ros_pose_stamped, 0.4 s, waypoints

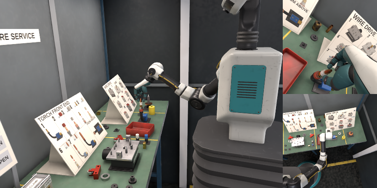R 548 -429 182, -1 -2 -100, 100 7 -1, 10, tips 15 29 125, 15 64 125, 6 44 74, -10 40 65, -21 39 59. Base. Camera 40 829 600, 36 -89 -27, -93 -36 -4
pose: {position: {x: 0.5484, y: -0.4290, z: 0.1818}, orientation: {x: 0.684, y: 0.730, z: -0.008, w: 0.003}}
gripper: {position: 0.0097}
thumb: {thumb_x: 0.0153, thumb_y: 0.0292, thumb_z: 0.1246}
index: {index_x: 0.0151, index_y: 0.0644, index_z: 0.1254}
middle: {middle_x: 0.0061, middle_y: 0.0436, middle_z: 0.0741}
ring: {ring_x: -0.0097, ring_y: 0.0395, ring_z: 0.0654}
little: {little_x: -0.0215, little_y: 0.0388, little_z: 0.0587}
base: {forward: 0.0000, left: 0.0000, turn_left: 0.000}

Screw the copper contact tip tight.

pose: {position: {x: 0.5490, y: -0.4299, z: 0.1824}, orientation: {x: 0.347, y: 0.938, z: -0.003, w: 0.000}}
gripper: {position: 0.0090}
thumb: {thumb_x: 0.0146, thumb_y: 0.0287, thumb_z: 0.1247}
index: {index_x: 0.0149, index_y: 0.0640, index_z: 0.1253}
middle: {middle_x: 0.0060, middle_y: 0.0440, middle_z: 0.0746}
ring: {ring_x: -0.0098, ring_y: 0.0404, ring_z: 0.0655}
little: {little_x: -0.0214, little_y: 0.0386, little_z: 0.0593}
base: {forward: 0.0002, left: 0.0000, turn_left: 0.000}
